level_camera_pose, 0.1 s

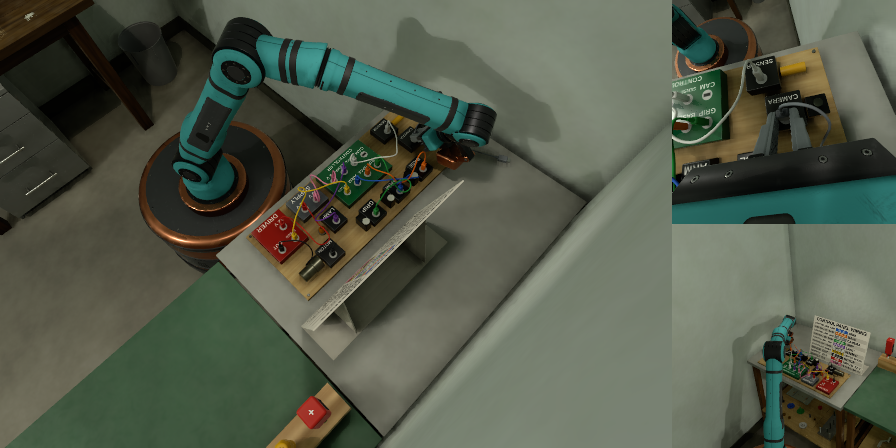R 162 966 727, -46 75 47, 71 0 70, 17. Camera 1019, -6 90 43, 100 7 0
R541742432454575547571500570017

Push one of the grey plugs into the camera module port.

R541742432454575547571500570000
